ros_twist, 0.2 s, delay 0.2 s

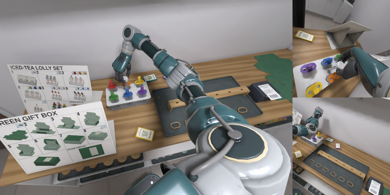R 588 -230 1074, 1 0 -100, -32 95 -1, 23, tips 15 27 124, 24 65 125, 6 66 125, -10 43 56, -22 42 51. Base. Head -34 54. Camera 115 -46 1591, 48 -33 -82, -57 -82 0

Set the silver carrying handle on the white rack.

twist: {linear: {x: -0.002, y: 0.000, z: -0.010}, angular: {x: 0.00, y: 0.00, z: 0.00}}
gripper: {position: 0.008}
thumb: {thumb_x: 0.000, thumb_y: 0.000, thumb_z: 0.000}
index: {index_x: 0.000, index_y: 0.000, index_z: 0.000}
middle: {middle_x: 0.000, middle_y: 0.000, middle_z: 0.000}
ring: {ring_x: 0.000, ring_y: 0.000, ring_z: 0.000}
little: {little_x: 0.000, little_y: 0.000, little_z: 0.000}
cmd_vel: {linear: {x: 0.000, y: 0.000}, angular: {z: 0.00}}
head: {pan: 0.00, tilt: 0.00}
